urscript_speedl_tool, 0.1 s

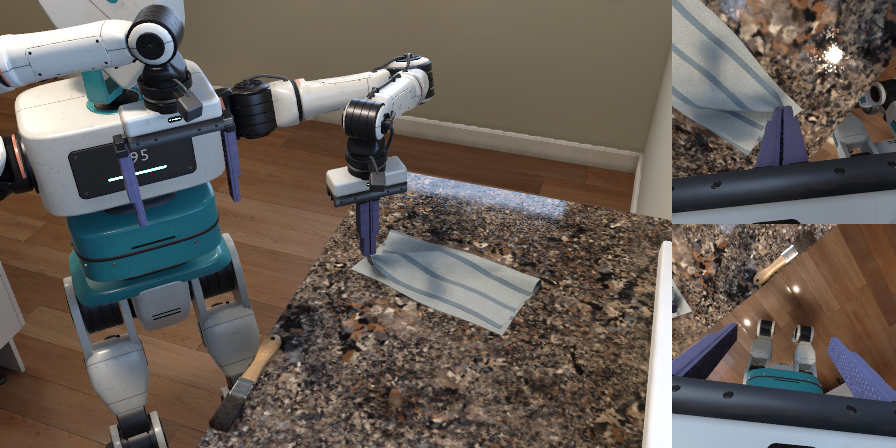R -238 621 882, 0 100 0, -92 0 -39, 128. L 27 838 1038, 0 100 0, -95 0 -31, 1. Camera 1803, -2 60 80, 100 4 0

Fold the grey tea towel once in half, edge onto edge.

speedl(in_tool([0.000, 0.000, 0.000, 0.00, 0.00, 0.00]), a=5) # right
rq_move(0) # right
speedl(in_tool([-0.024, 0.013, 0.094, 0.01, -0.01, 0.31]), a=5) # left
rq_move(255) # left
